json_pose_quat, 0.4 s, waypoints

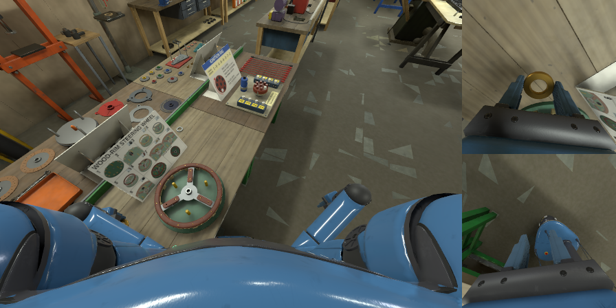R 273 -442 101, 0 0 -100, -94 -34 0, 40. L 223 487 104, 0 0 -100, 98 22 0, 57. Base. Camera 101 -1 848, 55 -1 -83, -2 -100 0
{"right": {"position": [0.273, -0.442, 0.101], "rotation": [0.001, 0.817, -0.576, -0.001], "gripper": 0.040}, "left": {"position": [0.223, 0.487, 0.104], "rotation": [0.003, -0.626, -0.780, 0.000], "gripper": 0.057}, "base": [0.000, 0.000, 0.000]}

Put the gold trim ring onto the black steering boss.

{"right": {"position": [0.272, -0.442, 0.101]}, "left": {"position": [0.322, 0.356, 0.100], "rotation": [-0.001, -0.626, -0.780, -0.001], "gripper": 0.047}}
